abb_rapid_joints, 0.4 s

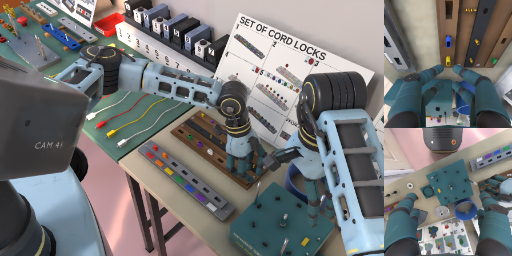R joints 89 1 -73 73 -96 106 161, 471 56 249, 0 0 -100, 0 100 0, 112, tips 19 -66 131, 19 66 131, -19 66 131, -19 -66 131. L joints 59 61 -74 100 -95 65 56, 492 236 53, 12 -32 -94, 93 37 0, 15, tips 18 16 131, 19 -15 131, -19 -16 131, -19 16 131. Torso joints 680. Base. Camera 158 -196 791, 26 63 -73, 92 -40 -2
T_ROB_R: MoveAbsJ [89.0,0.8,-73.2,72.6,-96.3,105.7,160.7], vmax, fine, tool0;
T_ROB_R: g_MoveTo 111.7;
T_ROB_R: Set_thumb [18.6,-65.8,131.2];
T_ROB_R: Set_index [18.6,65.7,131.2];
T_ROB_R: Set_middle [-18.6,65.7,131.2];
T_ROB_R: Set_ring [-18.6,-65.7,131.2];
T_ROB_L: MoveAbsJ [59.1,61.4,-73.8,99.5,-95.0,64.5,55.9], vmax, fine, tool0;
T_ROB_L: g_MoveTo 15.0;
T_ROB_L: Set_thumb [18.4,15.7,130.9];
T_ROB_L: Set_index [18.6,-15.5,131.4];
T_ROB_L: Set_middle [-18.6,-15.6,130.9];
T_ROB_L: Set_ring [-18.6,15.6,130.7];
Set_torso [679.8];
Set_base [0.0,0.0,0.0];

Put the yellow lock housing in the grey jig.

T_ROB_R: MoveAbsJ [89.0,0.8,-73.2,72.5,-96.3,105.7,160.7], vmax, fine, tool0;
T_ROB_L: MoveAbsJ [58.3,60.8,-74.3,98.5,-95.6,63.3,55.5], vmax, fine, tool0;
T_ROB_L: Set_thumb [18.7,15.5,131.0];
T_ROB_L: Set_index [18.6,-15.6,131.3];
T_ROB_L: Set_middle [-18.6,-15.2,131.1];
T_ROB_L: Set_ring [-18.6,15.4,130.9];
Set_base [-0.1,0.0,0.0];
